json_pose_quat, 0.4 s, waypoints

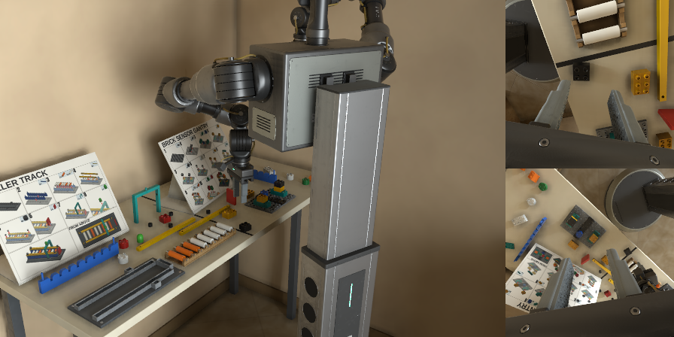R 371 -197 511, 0 0 -100, -98 22 0, 41. L 297 103 129, 1 0 -100, 100 -6 1, 46. Base. Camera -1083 933 855, 79 -50 -36, -53 -85 2
{"right": {"position": [0.371, -0.197, 0.511], "rotation": [0.000, 0.626, -0.780, 0.000], "gripper": 0.041}, "left": {"position": [0.297, 0.103, 0.129], "rotation": [0.002, 0.729, 0.684, 0.002], "gripper": 0.046}, "base": [0.000, 0.000, 0.000]}

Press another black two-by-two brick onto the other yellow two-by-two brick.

{"right": {"position": [0.371, -0.199, 0.511], "rotation": [0.000, 0.626, -0.780, -0.001]}, "left": {"position": [0.298, 0.102, 0.129]}, "base": [-0.006, 0.000, 0.032]}
